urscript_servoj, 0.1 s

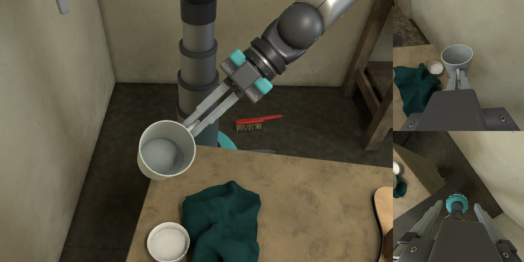R joints 103 16 -85 89 102 -98 74, 401 13 1177, 0 0 -100, 0 -100 0, 80. L joints 40 112 -75 124 121 0 3, 367 374 1072, 78 -23 -58, 12 -86 50, 8. Torso joints 354. Camera 634 668 1473, -47 -51 -72, -73 68 0
servoj([1.7916, 0.2859, -1.4909, 1.5512, 1.7808, -1.7145, 1.2887]) # right
rq_move(0) # right
servoj([0.7052, 1.9467, -1.3078, 2.1671, 2.1091, 0.0039, 0.0470]) # left
rq_move(231) # left
set_torso([0.354])

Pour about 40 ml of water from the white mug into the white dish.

servoj([1.7929, 0.2858, -1.4896, 1.5499, 1.7829, -1.7162, 1.2881]) # right
servoj([0.3978, 1.9007, -1.0624, 2.1405, 2.2863, 0.1191, 0.0083]) # left
rq_move(254) # left
set_torso([0.353])
